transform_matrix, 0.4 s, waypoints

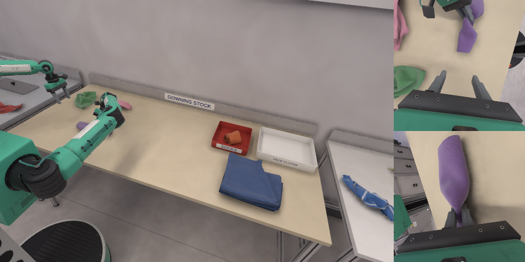R 625 19 30, -63 19 -76, 76 -8 -65, 12. L 639 230 185, 0 -20 -98, -100 3 0, 64. Base. Camera -236 -860 901, 76 18 -62, 29 -96 7
right matrix: 0.180 0.759 -0.626 0.625 0.979 -0.076 0.190 0.019 0.096 -0.647 -0.756 0.030; gripper: 0.012
left matrix: -0.031 -1.000 -0.003 0.639 -0.979 0.031 -0.202 0.230 0.202 -0.003 -0.979 0.185; gripper: 0.064
base: 0.000 0.000 0.000

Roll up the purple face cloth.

right matrix: 0.180 0.758 -0.627 0.621 0.979 -0.077 0.189 0.018 0.095 -0.648 -0.756 0.033; gripper: 0.023
left matrix: -0.031 -1.000 -0.003 0.639 -0.979 0.031 -0.202 0.230 0.202 -0.004 -0.979 0.185
